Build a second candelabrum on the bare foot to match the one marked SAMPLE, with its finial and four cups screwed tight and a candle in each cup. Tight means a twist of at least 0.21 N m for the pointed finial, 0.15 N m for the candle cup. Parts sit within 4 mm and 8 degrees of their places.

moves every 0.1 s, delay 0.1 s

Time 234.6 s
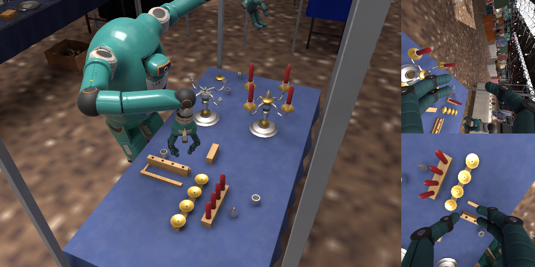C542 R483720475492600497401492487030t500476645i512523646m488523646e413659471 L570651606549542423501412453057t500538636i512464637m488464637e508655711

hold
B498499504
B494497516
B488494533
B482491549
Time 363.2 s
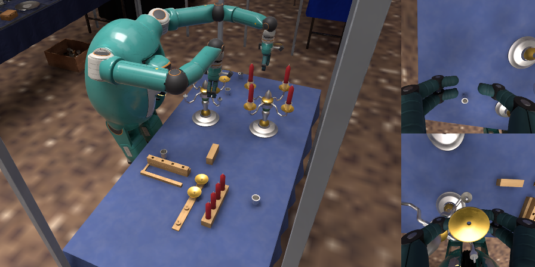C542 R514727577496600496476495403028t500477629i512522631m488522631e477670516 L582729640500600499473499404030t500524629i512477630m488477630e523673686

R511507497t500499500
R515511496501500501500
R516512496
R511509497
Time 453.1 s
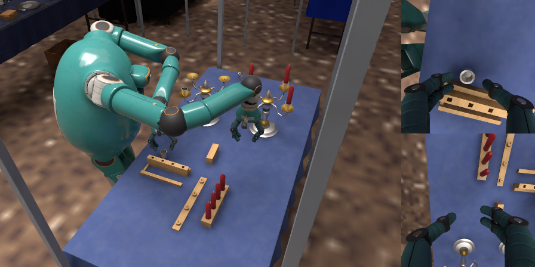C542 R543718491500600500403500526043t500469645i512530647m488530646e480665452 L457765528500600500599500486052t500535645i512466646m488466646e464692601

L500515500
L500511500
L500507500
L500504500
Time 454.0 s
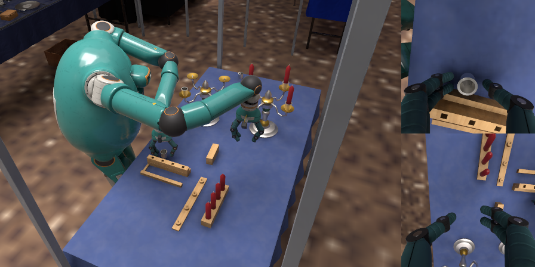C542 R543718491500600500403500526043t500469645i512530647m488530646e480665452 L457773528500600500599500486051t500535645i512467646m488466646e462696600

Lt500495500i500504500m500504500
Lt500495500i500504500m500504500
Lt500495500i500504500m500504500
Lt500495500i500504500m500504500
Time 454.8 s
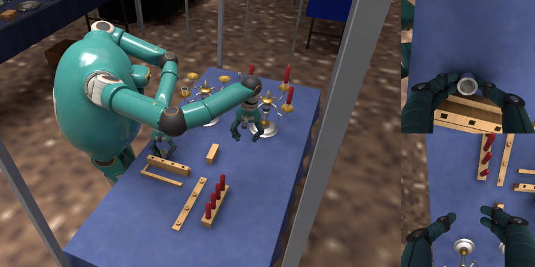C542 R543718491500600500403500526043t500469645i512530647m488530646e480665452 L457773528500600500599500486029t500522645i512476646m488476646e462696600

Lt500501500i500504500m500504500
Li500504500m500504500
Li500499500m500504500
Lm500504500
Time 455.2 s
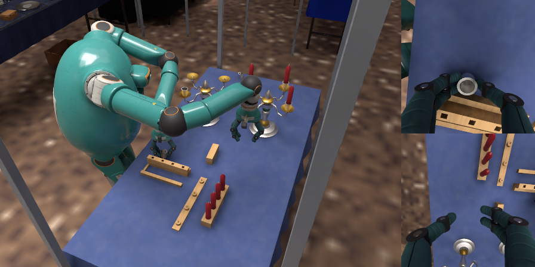C542 R543718491500600500403500526043t500469645i512530647m488530646e480665452 L457773528500600500599500486025t500522645i512480646m488481646e462696600

Lm500501500
Lt500492498i500506499m500504499
L501499500t500487496i500511497m500508497
L501497500t500488496
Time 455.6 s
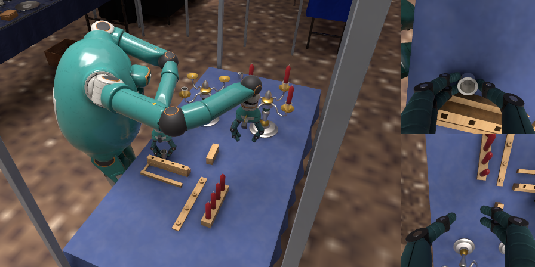C542 R543718491500600500403500526043t500469645i512530647m488530646e480665452 L457773528500600500599500486023t500521645i512480646m488482646e462696600

L500494500t500488496i500510497m500510496
L499490500t500486495i500512497m500512496
L500486500t500484493i500514495m500513495
L500483500t500482493i500514495m500514495
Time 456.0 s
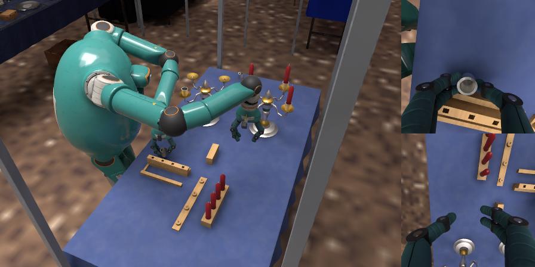C542 R543718491500600500403500526043t500469645i512530647m488530646e480665452 L457770528500600500599500486020t500520645i512481646m488483646e463695601

L500486500t500480491i500516494m500516494
L500491500t500478490i500518493m500517493
L501496500t500477489i500519492m500518492
L501498500m500518493
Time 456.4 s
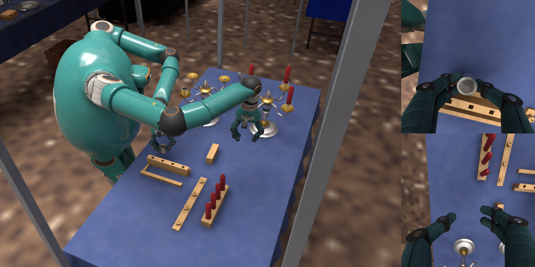C542 R543718491500600500403500526043t500469645i512530647m488530646e480665452 L457765528500600500599500486019t500519645i512482646m488483646e464692601

L500499500
hold
hold
L501490503500498501500
L503478508500494501500
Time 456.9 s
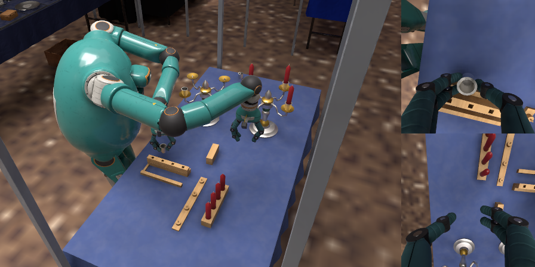C542 R543718491500600500403500526043t500469645i512530647m488530646e480665452 L457764528500600500599500486019t500519644i512482646m488483646e464692601

L506465514500491500500
L508456519500489500500
L508450522501487501500
L508448523501487501500
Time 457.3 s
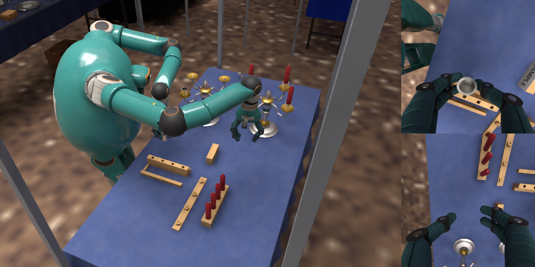C542 R543718491500600500403500526043t500469645i512530647m488530646e480665452 L460748535500600499600500501019t500519644i512482646m488483646e467685608

L507448522501487501500
L507448520501486501500
L508448520500486500500
L509450522500487500500
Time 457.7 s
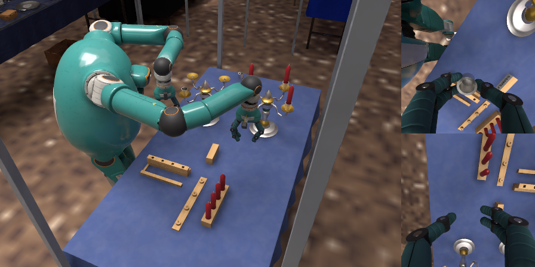C542 R543718491500600500403500526043t500469645i512530647m488530646e480665452 L463725544499600500598501521019t500519644i512482646m488483646e469673618

L510456526501487501500
L512466530501487501500
L516479537501487501500
L519491544500486501500
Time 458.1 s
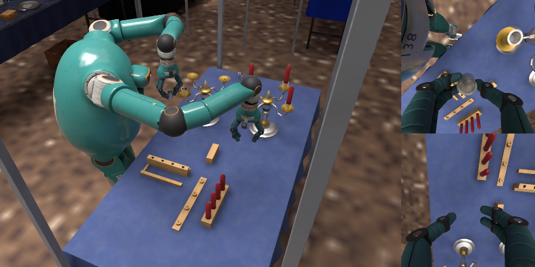C542 R543718491500600500403500526043t500469645i512530647m488530646e480665452 L467708556499600500592501540019t500519644i512482646m488483646e468662628

L520499549500486500500e487489547
L521501552501487500500e484487548
L521500552501487500500
L521500551500487501500
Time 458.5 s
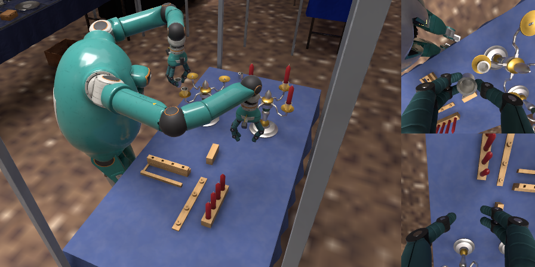C542 R543718491500600500403500526043t500469645i512530647m488530646e480666452 L476707578498600500582502558019t500519644i512482646m488483646e462658648

L522501551500487501500
L521505551501487500500
L520510549501487500500
L518512544501487500500
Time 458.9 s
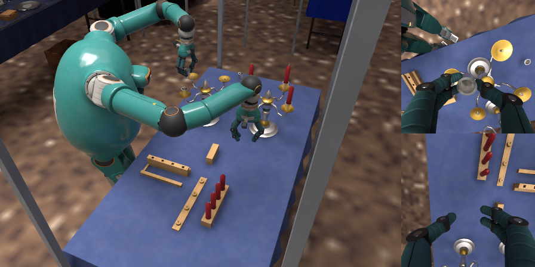C542 R543718491500600500403500526043t500469645i512530647m488530646e480666452 L485708600498600499568502573019t500519644i512482646m488483646e453660665

L516512537501489500500
L513511531500491500500
L509511525500493500500
L507508520501495500500
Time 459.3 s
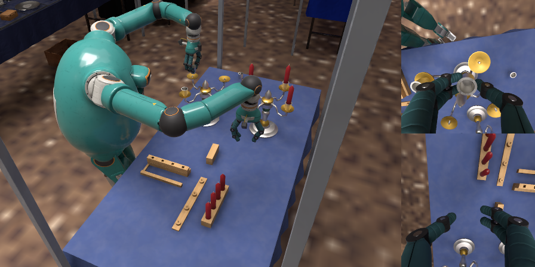C542 R543718491500600500403500526043t500469645i512530647m488530646e480666452 L491714616497600499556503583019t500519644i512482646m488483646e447663674

L504505514501497500500
L503503508500498500500
hold
L501500501
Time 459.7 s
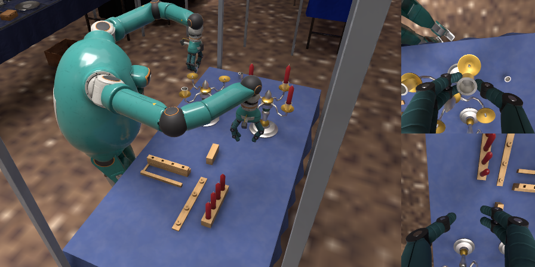C542 R543718491500600500403500526043t500469645i512530647m488530646e480666452 L493716621497600499552502585019t500519644i512482646m488483646e444665676

hold
hold
hold
L496503503
L493507505499500499500
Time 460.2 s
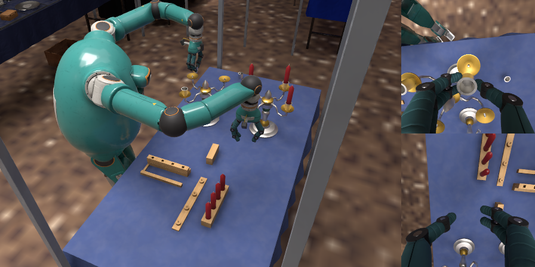C542 R543718491500600500403500526043t500469645i512530647m488530646e480666452 L493716622497600499552502585019t500519644i512482646m488483646e444665676

L491511506
L490512505499500499500
L494509504
L498504501
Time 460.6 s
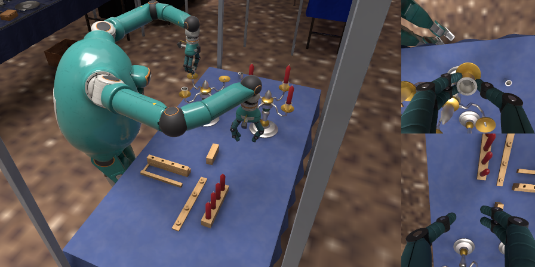C542 R543718491500600500403500526043t500469645i512530647m488530646e480666452 L489721624498600498552503585019t500519644i512482646m488483646e440667680

L500502500t500478491i500520492
hold
hold
hold
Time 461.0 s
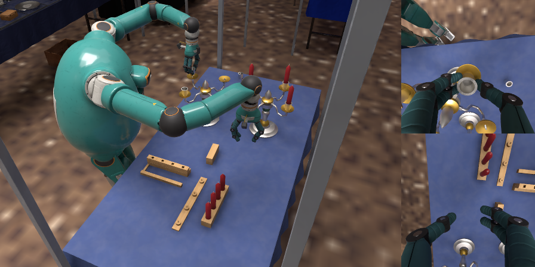C542 R543718491500600500403500526043t500469645i512530647m488530646e480666452 L489722624498600498552503585019t500519645i512482646m488483646e440667681

L500500500
L501501500
L501502500
L500503499
L500504499
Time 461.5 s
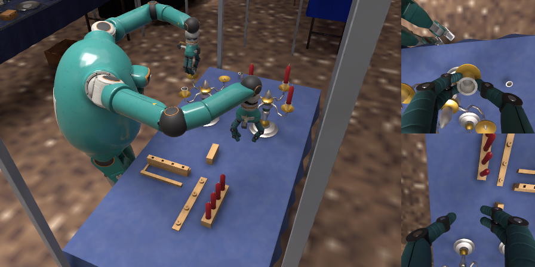C542 R543718491500600500403500526043t500469645i512530647m488530646e480666452 L489722624498600498552503585019t500519645i512482646m488484646e440668681

L500504500
L500503500
L500501500499500500500
L501501500
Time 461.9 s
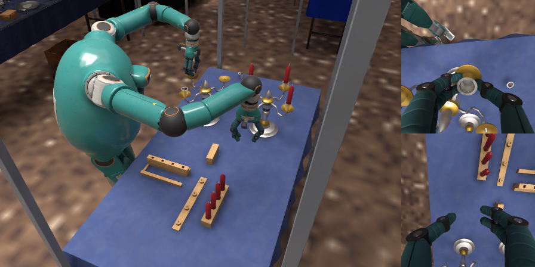C542 R543718491500600500403500526043t500469645i512530647m488530646e480666452 L489724624498600498552503585019t500519645i512482646m488484646e440669681

hold
hold
L500501500502500499500
L500500500503500499500
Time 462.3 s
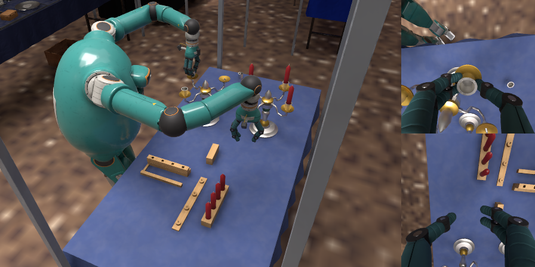C542 R543718491500600500403500526043t500469645i512530647m488530646e480666452 L489724624498600497552503585019t500519645i512482646m488484646e440669681

L500500500502500499500
hold
hold
L501500500500522500500t500473486i500523489m500521491
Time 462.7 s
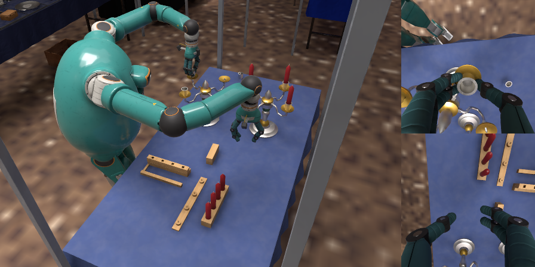C542 R543718491500600500403500526043t500469645i512530647m488530646e480666452 L489724624500600500552500585019t500519645i512482646m488484646e440668680

L501501499500546500500t500472485i500524489m500522490
L500500499500555500500t500471485
L500500499500555500500i500525489
L500500499500556500500t500472485
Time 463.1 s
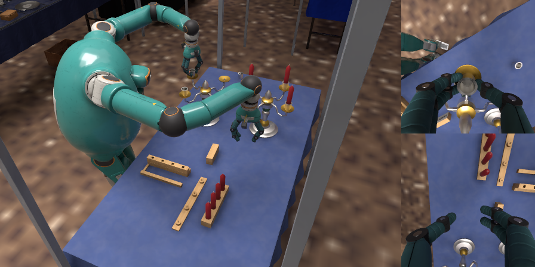C542 R543718491500600500403500526043t500469645i512530647m488530646e480666452 L489724624500600500589500547019t500519645i512482646m488484646e440669680

L500500499500556499500e500498500
Re500496500 L500500499500555499500
L501500499500555500500
L501500499500555500500
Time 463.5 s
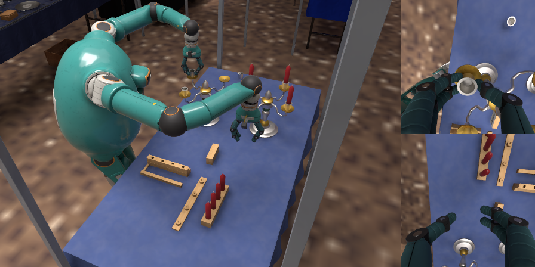C542 R543718491500600500403500526043t500469645i512530647m488530646e480665452 L489724623500600500594500466019t500519645i512482646m488484646e441669680

L500500500499556500500
L500500500499555500500
L501500500500555500500
L500500500500556499500
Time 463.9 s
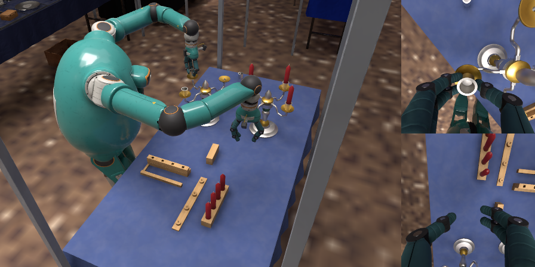C542 R543718491500600500403500526043t500469645i512530647m488530646e480665452 L489724623499600500538500408019t500519644i512482646m488484646e441670680

L500500500499555499500
L500500501499555500500
L501500501500556500500e499498500
L501500500500556500500
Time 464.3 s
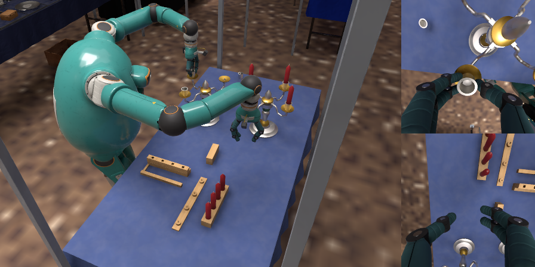C542 R543718491500600500403500526043t500469645i512530647m488530646e480665452 L488724623500600500458500409019t500519645i512482646m488484646e440671680

L501500500500556500500
L501500501499555501500
L502500500500555501500
L502500500500556500500
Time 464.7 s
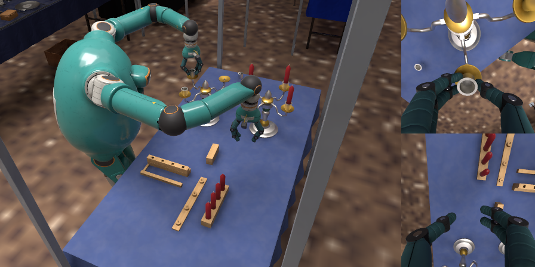C542 R543718491500600500403500526043t500469645i512530647m488530646e480665452 L488724624500600500404500470019t500519645i512482646m488484646e440670680

L501500501499552500500
L501500500500532500500
L501500500500512500500
hold
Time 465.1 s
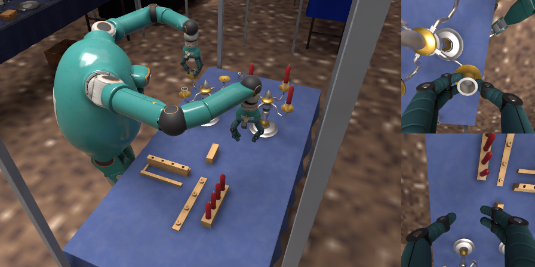C542 R543718491500600500403500526043t500469645i512530647m488530646e480665452 L488724624500600500407500538019t500519645i512483646m488484646e440671681

hold
Lt500478490i500519492m500517493
Lt500492497i500507498m500506498
Lt500501500i500499500m500499500
Lt500502500i500498500m500498500
L500501500t500502500i500496500m500496500
Lt500503500i500496500m500496500
